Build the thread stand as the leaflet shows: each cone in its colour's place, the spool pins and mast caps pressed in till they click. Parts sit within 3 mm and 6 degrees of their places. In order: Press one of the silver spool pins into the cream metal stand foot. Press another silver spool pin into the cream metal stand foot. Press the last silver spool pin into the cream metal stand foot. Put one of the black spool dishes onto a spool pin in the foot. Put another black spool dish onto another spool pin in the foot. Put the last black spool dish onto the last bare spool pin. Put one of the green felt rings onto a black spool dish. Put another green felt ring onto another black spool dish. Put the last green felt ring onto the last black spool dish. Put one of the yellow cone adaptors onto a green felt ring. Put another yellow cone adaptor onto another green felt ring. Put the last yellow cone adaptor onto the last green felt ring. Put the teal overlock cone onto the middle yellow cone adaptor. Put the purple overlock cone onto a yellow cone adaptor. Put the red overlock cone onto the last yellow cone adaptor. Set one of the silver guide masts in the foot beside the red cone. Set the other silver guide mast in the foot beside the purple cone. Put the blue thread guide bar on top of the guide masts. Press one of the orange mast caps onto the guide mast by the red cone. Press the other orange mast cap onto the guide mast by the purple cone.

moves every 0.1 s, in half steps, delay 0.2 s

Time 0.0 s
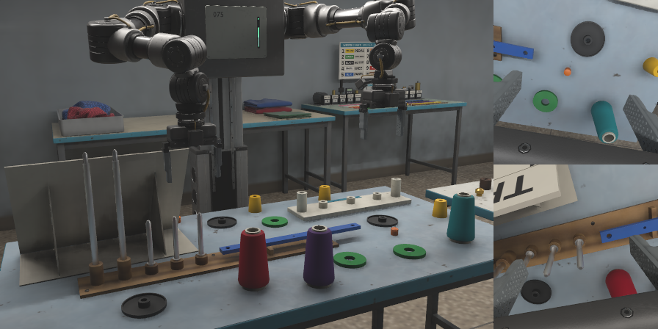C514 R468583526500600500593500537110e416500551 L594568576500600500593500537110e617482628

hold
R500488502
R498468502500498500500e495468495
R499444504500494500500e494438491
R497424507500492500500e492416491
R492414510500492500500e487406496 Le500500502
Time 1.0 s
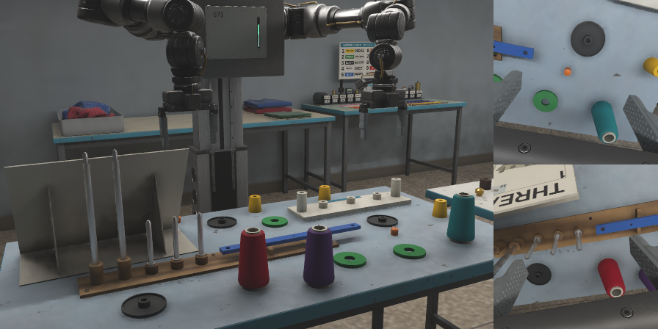C514 R463558529500600499589500546110e410473551 L595568575500600500593500537110e617482628

R410486522495492495500e402478531
R408492520495492497500e401496535
R412492517493492497500e406502541
R416492517493492497500e407506547
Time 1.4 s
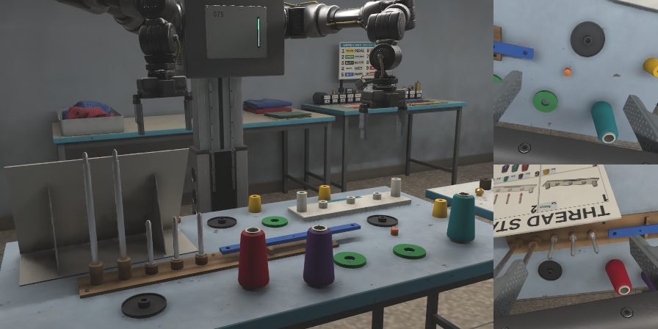C514 R446555533503600495586500551110e390466557 L594568575500600500593500537110e617482628

R414490519493494497500e406508553
R412492521495494497500
R411496526495492497500
R412498529493492495500
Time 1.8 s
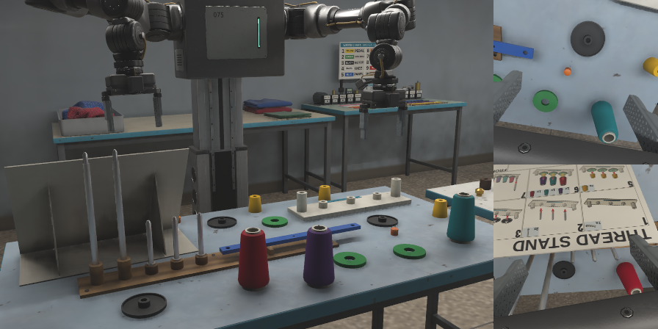C514 R427553537507599490583500555110e370468568 L595568575500600500593500537110e617482628

R415498535493492495500
R417498539493494497500
R420498542493496497500
R424498544493496495500
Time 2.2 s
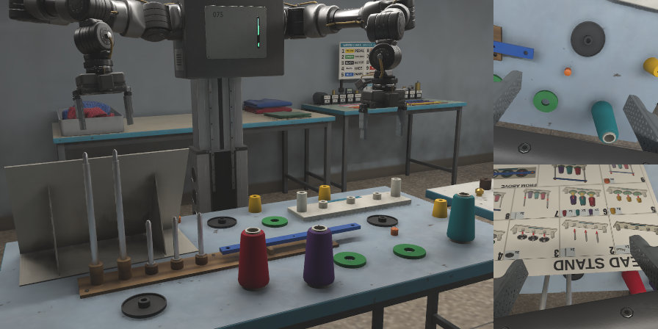C514 R408553544511598486580500560110e351475586 L594568575500600500593500537110e617482628

R427500545493496493500
R428502553493496495500
R431504561493496495500e459540613
R434502562495496495500e464522620
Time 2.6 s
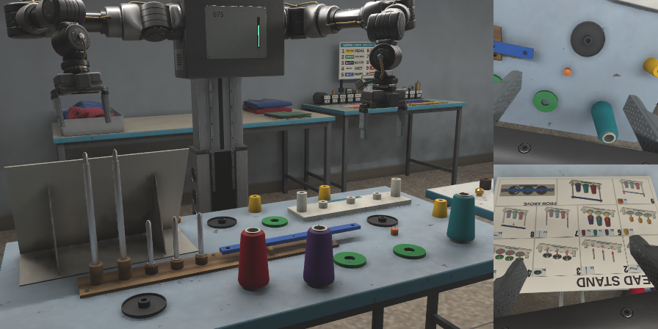C514 R390553556516597480578500563110e338486609 L594568575500600500593500537110e617482628

R436498562495496495500e472502621
R435496560493496495500e481488623
R435498558493496495500e490470619 Le500496500
R442502551493496495500e495464602
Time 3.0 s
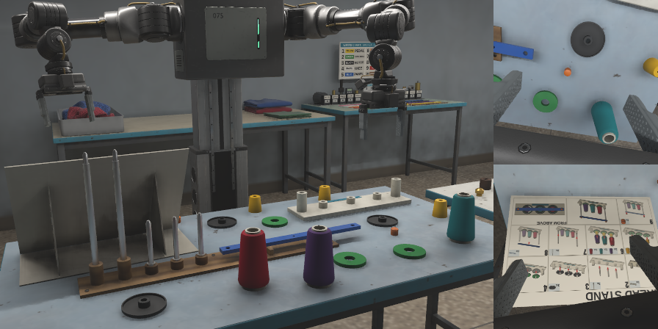C514 R378552568521595476576500565110e332487635 L594568575500600500593500537110e617482628

R454504538495498497500e501474575
R473502521498500498500
R489500508
hold
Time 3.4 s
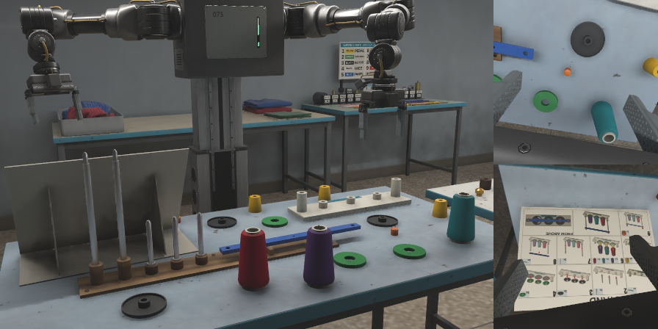C514 R368553577523594473575500567110e332482652 L594568576500600500593500537110e617482628

hold
hold
B500500503
B501500511
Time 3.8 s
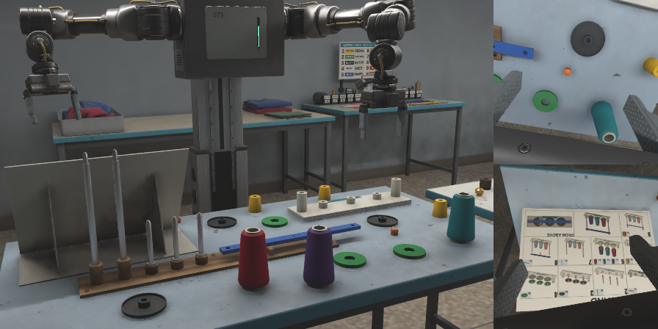C514 R367553577523594474575500566110e332482652 L594568575500600500593500537110e617482628

B501500522
R504498497 B502500533
R506498497 L504500501 B503500543
R504500499500498500500 L505500503 B503500553
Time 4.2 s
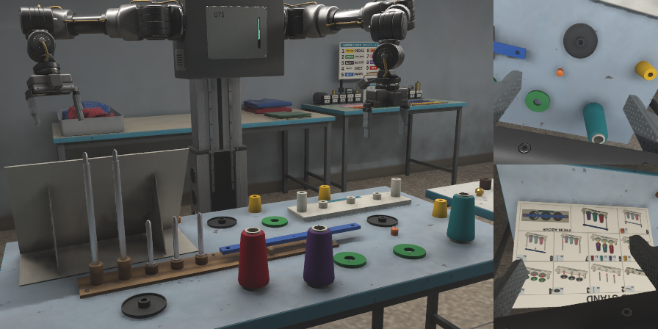C514 R374553570525593475571500571110e334482643 L601568582500600500590500543110e621482636

R502500500 B504500561
R502498500 B504500567
L500500502 B504500572
B505500576
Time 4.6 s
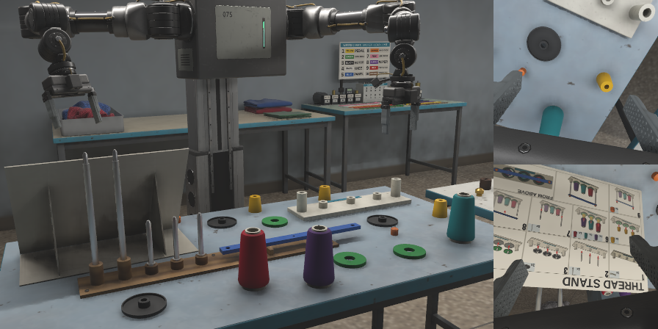C514 R397553551529593480556500583110e345482616 L618568604500600500581500558110e628482660

B505500579
B505500580
B505500579
B505500575
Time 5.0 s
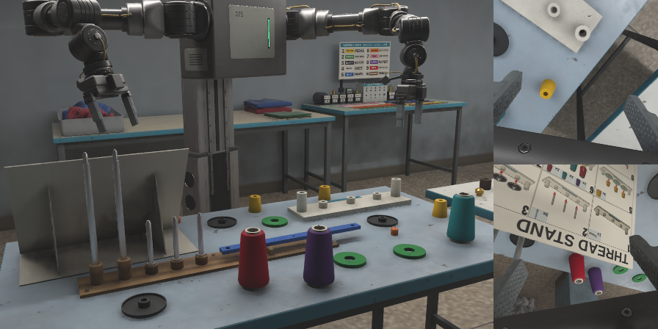C514 R432553533533593488535500594110e365482584 L634568637500600500566500576110e630482694

B504500572
B504500567
B504500560
B504500552
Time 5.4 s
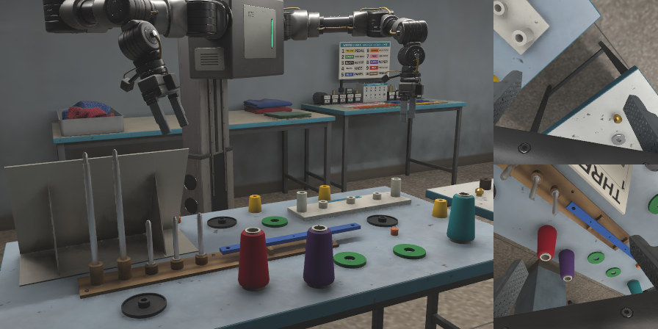C514 R467553525535594495514500599110e391482560 L641568669500600500548500588110e625482725

R498500500 L500500498 B503500542
B502500532
B501500521
R496500499 L498498498 B501500510
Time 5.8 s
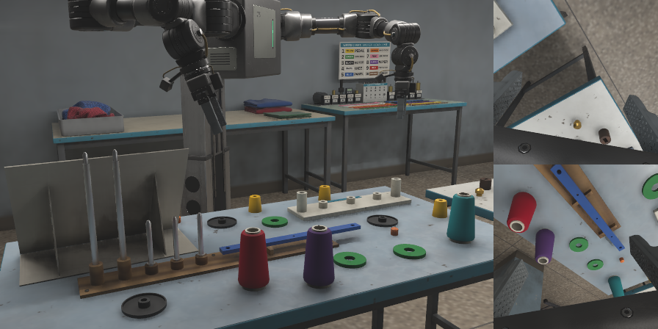C514 R490553523535594500500500600110e408482548 L643568691500600500535500594110e619482742

R496500499 L499498496
hold
hold
L500500502
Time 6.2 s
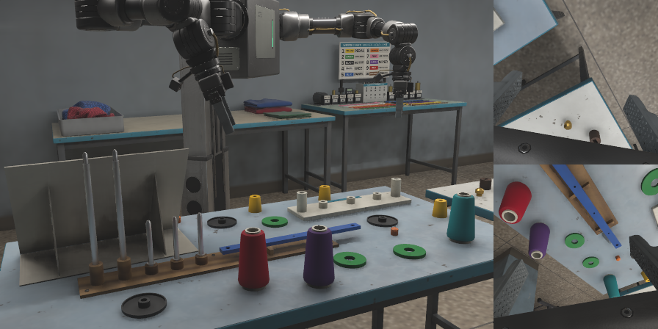C514 R491553523535594500499500600110e411482547 L642568692500600500534500594110e618482744

hold
hold
hold
hold
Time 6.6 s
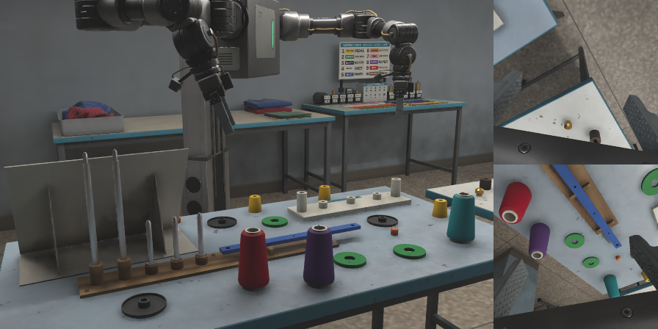C514 R491553523535593500499500600110e411482547 L643568692500600500534500594110e618482744

R495506497498494502460
R489512496499486504460
R485518493497476507460
R482522491495470509460
R478526490496468511464
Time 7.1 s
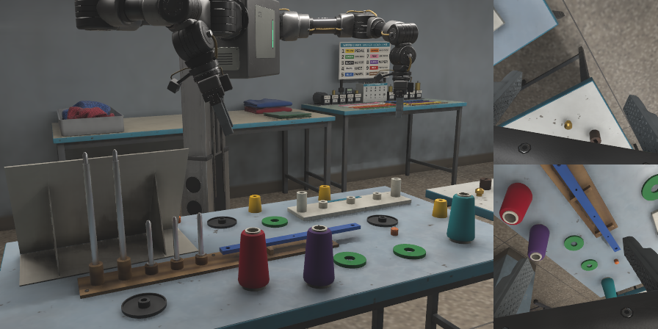C514 R489555522534594502492501600083e412481546 L643568692500600500534500594110e618482744

R478526488494468511500
R478526488494468511500
R478526490495468509500
R478528490495470509500e512502488
